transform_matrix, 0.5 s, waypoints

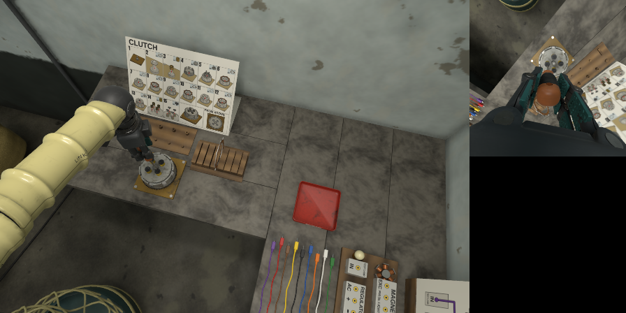R 773 -181 277, 0 1 -100, 80 60 1, 31. Base. Camera 543 -581 1071, 37 17 -91, 41 -91 0
matrix: -0.595 0.804 0.005 0.773 0.804 0.595 0.010 -0.181 0.005 0.010 -1.000 0.277; gripper: 0.031
base: 0.000 0.000 0.000

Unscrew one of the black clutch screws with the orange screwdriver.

matrix: 0.005 1.000 0.013 0.771 1.000 -0.005 0.002 -0.181 0.002 0.013 -1.000 0.269; gripper: 0.000
